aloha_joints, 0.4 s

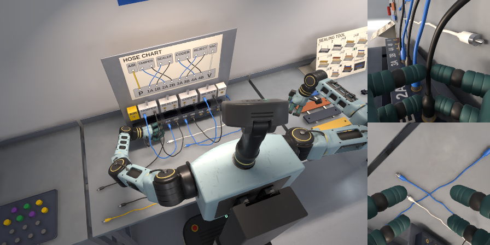R joints 80 110 -78 119 100 -84 -131, 332 -458 222, 10 12 -99, -77 64 0, 40, tips 19 -28 112, 19 28 113, -19 28 112, -19 -28 113. L joints 49 39 -66 52 141 -71 -108, 534 158 68, 2 -93 -37, 1 37 -93, 2, tips 19 8 110, 19 -9 109, -19 -12 109, -19 12 109. Torso joints 789. Base. Camera -203 256 1115, 58 -17 -80, -32 -95 -4
[0.849, 0.685, -1.157, 0.910, 2.462, -1.244, -1.888, 0.01, 0.019, 0.008, 0.110, 0.019, -0.009, 0.109, -0.019, -0.012, 0.109, -0.019, 0.012, 0.109, 1.404, 1.922, -1.367, 2.073, 1.746, -1.469, -2.291, 0.36, 0.019, -0.028, 0.112, 0.019, 0.028, 0.113, -0.019, 0.028, 0.112, -0.019, -0.028, 0.113, 0.789, 0.000, 0.000, 0.000]

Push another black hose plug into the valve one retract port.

[0.871, 0.646, -1.156, 0.836, 2.456, -1.273, -1.899, 0.00, 0.019, -0.001, 0.102, 0.019, 0.005, 0.098, -0.019, 0.001, 0.099, -0.019, -0.001, 0.099, 1.403, 1.915, -1.367, 2.068, 1.744, -1.470, -2.289, 0.36, 0.019, -0.028, 0.112, 0.019, 0.028, 0.113, -0.019, 0.028, 0.112, -0.019, -0.028, 0.112, 0.789, 0.000, 0.000, 0.000]
